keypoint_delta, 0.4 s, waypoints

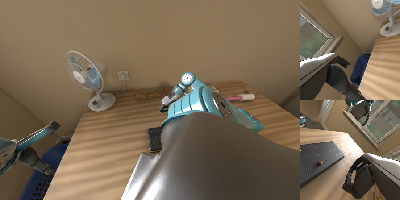R 98 459 408, -5 100 -1, -94 -5 -33, 3, tips 18 34 106, 19 58 108, 7 45 62. L -335 336 99, 0 100 0, 93 0 -38, 96, tips 15 12 123, 21 -106 124, 4 -106 125. Base. Head -68 42. Camera 561, 0 67 75, 100 0 0

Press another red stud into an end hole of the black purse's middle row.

R555509422495501496507501493t500504498i500495497m500500500 L500500500499499500499499500 B500500500 E501500
